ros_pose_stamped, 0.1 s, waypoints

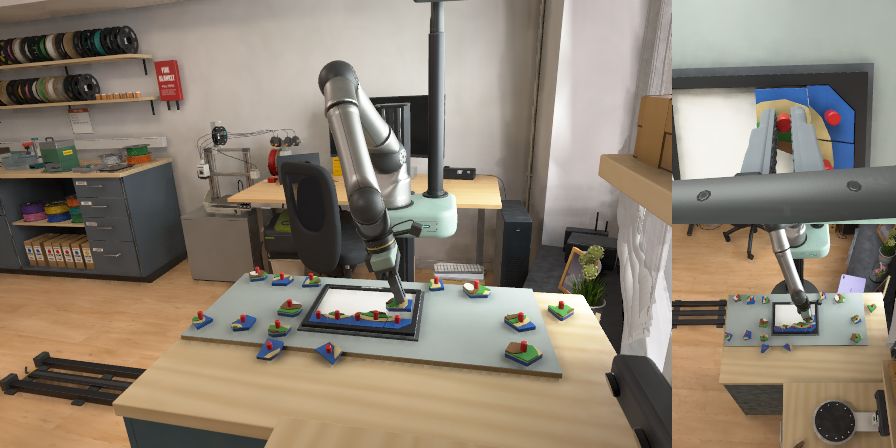R 555 82 73, -1 30 -95, 100 3 0, 10. Base. Camera 1441 170 544, -92 -24 -31, -23 97 -6
pose: {position: {x: 0.5547, y: 0.0816, z: 0.0730}, orientation: {x: -0.687, y: -0.711, z: -0.105, w: 0.111}}
gripper: {position: 0.0105}
base: {forward: 0.0000, left: 0.0000, turn_left: 0.000}

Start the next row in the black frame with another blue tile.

pose: {position: {x: 0.5547, y: 0.0816, z: 0.0690}, orientation: {x: -0.690, y: -0.708, z: -0.103, w: 0.110}}
gripper: {position: 0.0005}
base: {forward: -0.0003, left: -0.0003, turn_left: 0.000}
